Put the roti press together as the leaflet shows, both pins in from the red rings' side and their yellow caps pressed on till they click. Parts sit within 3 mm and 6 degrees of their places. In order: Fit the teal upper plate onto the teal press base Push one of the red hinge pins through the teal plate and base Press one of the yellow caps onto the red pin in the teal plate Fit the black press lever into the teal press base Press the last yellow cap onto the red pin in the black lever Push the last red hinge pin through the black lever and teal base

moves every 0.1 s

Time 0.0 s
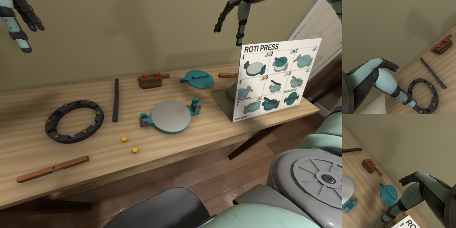C552 R545533350500600500462500592080t513490603i518589604m503589605e610526298 L437527315500600500539500408081t513510603i518411604m503410605e393507246

R500498498 L500499498
B500497500
B499491498
L501498499 B498482496
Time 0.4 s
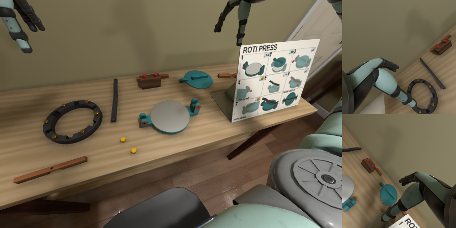C552 R545532350500600500462500592080t513490603i518589604m503589605e611526298 L437528315500600500538500408081t513510603i518411604m503410605e393507246

R504500500 B498472495
B497463493
L506498502 B496456492
B495449491
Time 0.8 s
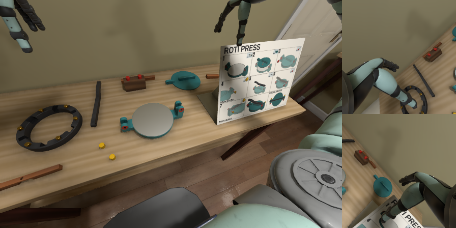C552 R545533350500600500462500592080t513490603i518589604m503589605e608526297 L437527315500600500538500408081t513510603i518411604m503410605e391506245

B495443489
B494439488
B494436488
B494434488
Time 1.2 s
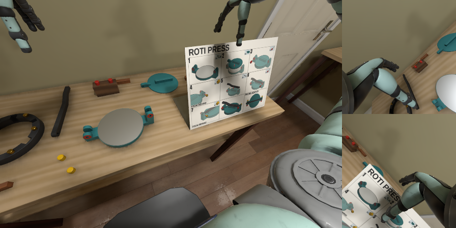C552 R545533350500600500462500592080t513490603i518589604m503589605e607526297 L437527315500600500538500408081t513510603i518411604m503410605e389507244

B494433487
B494434487
B494436488
B494440489
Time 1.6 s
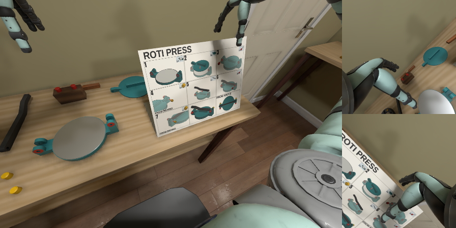C552 R545533350500600500462500592080t513490603i518589604m503589605e606526297 L437527315500600500538500408081t513510603i518411604m503410605e389507244

B495445490
B495451491
B496457492
B497465493
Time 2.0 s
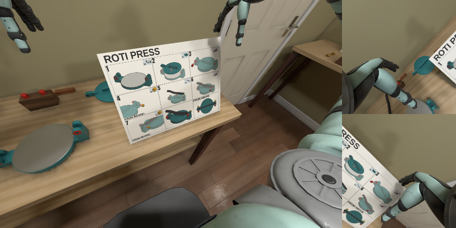C552 R544533350500600500462500592080t513490603i518589604m503589605e607526298 L437527315500600500538500408081t513510603i518411604m503410605e390507244

B498474495
B498483497
hold
hold
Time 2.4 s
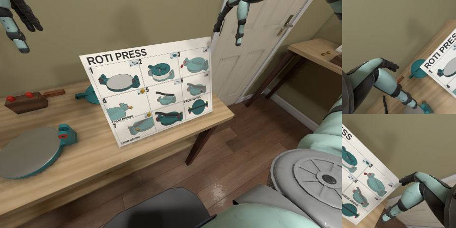C552 R544533349500600500462500592080t513490603i518589604m503589605e609526298 L436527315500600500539500408081t513510603i518411604m503410605e391507245

hold
hold
hold
hold
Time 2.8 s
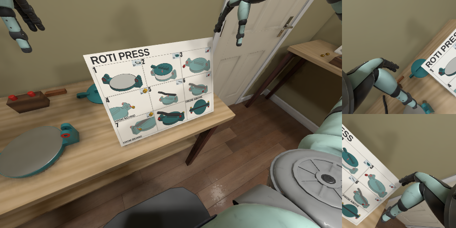C552 R545533350500600500462500592080t513490603i518589604m503589605e611526298 L437527315500600500538500408081t513510603i518411604m503410605e393507246

hold
hold
hold
L497502508500500498500t500496501i500504501m500504500
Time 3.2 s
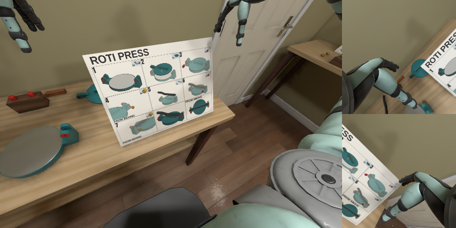C552 R545533350500600500462500592080t513490603i518589604m503589605e610526298 L437527316500600500538500408081t513510603i518411604m503411605e393507246

L497505520501499497500t500490501i500510501m500510500
L497512530501499497500t500489501i500513501m500512500
L497518536501499497500t500488500i500512500m500512500
L494524537501499497500t500489500i500511500m500512500
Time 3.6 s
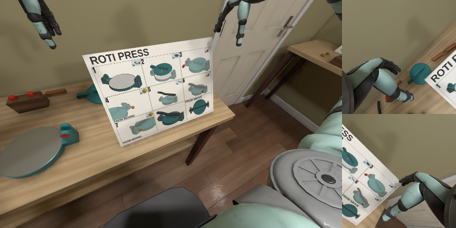C552 R545533350500600500462500592080t513490603i518589604m503589605e610526298 L436534330505600500540498408059t513497605i518426606m503425605e395512254

L492529537502498497500t500489500i500511500m500512500
L492533536t500488500i500510500m500512500
L492536533t500491499i500504499m500502499
L492539531501499500500t500501500i500502500m500501500
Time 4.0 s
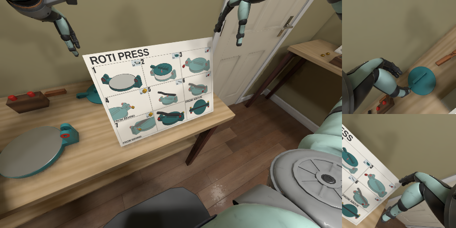C552 R545533350500600500462500592080t513490603i518589604m503589605e610526298 L433549347508600500541497409036t513484604i518436605m503435605e399523263

L492541529501498500500t500498500i500502500m500503500
L491543525501499501500t501490499i500508499m500505500
L490545521501499502500t500499500i500502500m500501500
L491546518501499503500t500494499i500504499m500503499
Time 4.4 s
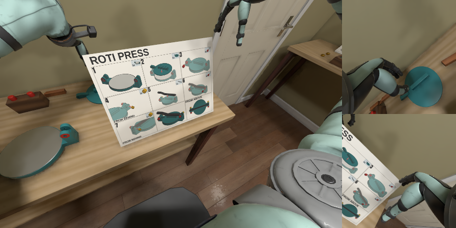C552 R545533350500600500462500592080t513490603i518589604m503589605e610526298 L429569358506600500543497410029t513481604i518441605m504438605e403535269

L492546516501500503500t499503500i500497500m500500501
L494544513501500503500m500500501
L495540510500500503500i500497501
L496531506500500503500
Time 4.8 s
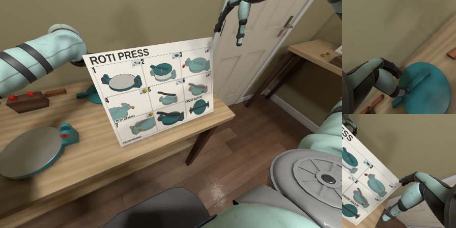C552 R545533349500600500462500592080t513490603i518589604m503589605e610526297 L426589364502600499543498410032t513483604i518438605m504438606e408546272

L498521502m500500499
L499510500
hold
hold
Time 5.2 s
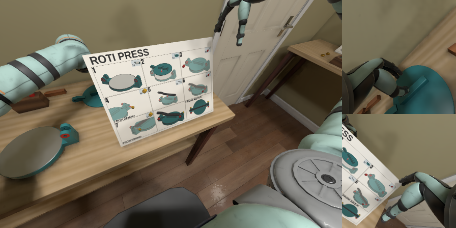C552 R545533349500600500462500592080t513490603i518589604m503589605e610526298 L426593365501600500543499410032t512483604i518438606m504438605e409549273

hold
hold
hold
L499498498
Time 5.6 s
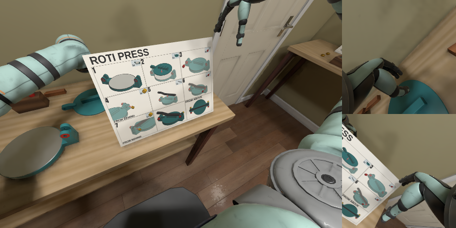C552 R545533349500600500462500592080t513490603i518589604m503589605e610526298 L426593365501600500543500410032t512483604i518438606m504438605e409549273

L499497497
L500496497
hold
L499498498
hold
